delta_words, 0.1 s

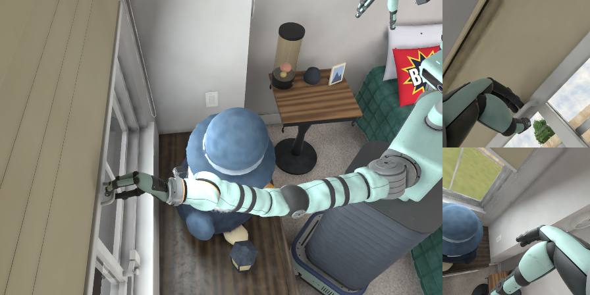R 429 552 850, 0 100 0, -78 0 62, 81, tips 13 -10 103, 18 89 104, 3 89 105. L -234 646 358, -94 26 -21, 25 97 6, 18, tips 13 -22 104, 18 -52 105, 4 -55 105. Camera 2185, 0 80 59, 100 0 0

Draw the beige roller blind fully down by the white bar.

R right 0 tipaway 0 L left 1 down 1 away 1 close 7t500496500i500505500m500504500
